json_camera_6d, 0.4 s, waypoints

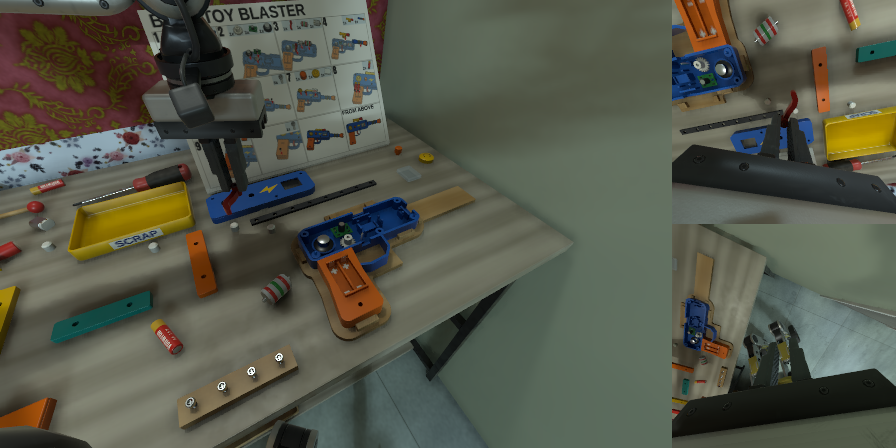R 322 -66 129, 0 71 71, 89 32 -32, 15. L -139 -59 372, -1 71 71, -100 2 -3, 11. Base. Head 12 45. Camera 332, 0 -71 -71
{"right": {"position": [0.322, -0.066, 0.129], "rotation": [0.458, -0.628, 0.629, 0.889, 0.323, -0.325], "gripper": 0.015}, "left": {"position": [-0.139, -0.059, 0.372], "rotation": [0.040, 0.707, -0.706, -0.999, 0.024, -0.032], "gripper": 0.011}, "base": [0.000, 0.000, 0.000], "head": [0.211, 0.785]}

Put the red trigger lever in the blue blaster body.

{"right": {"position": [0.322, -0.066, 0.129], "rotation": [0.457, -0.628, 0.629, 0.889, 0.323, -0.324], "gripper": 0.015}, "left": {"position": [-0.011, -0.034, 0.368], "rotation": [0.475, 0.622, -0.622, -0.880, 0.337, -0.335], "gripper": 0.008}, "base": [0.000, 0.000, 0.000], "head": [0.211, 0.785]}
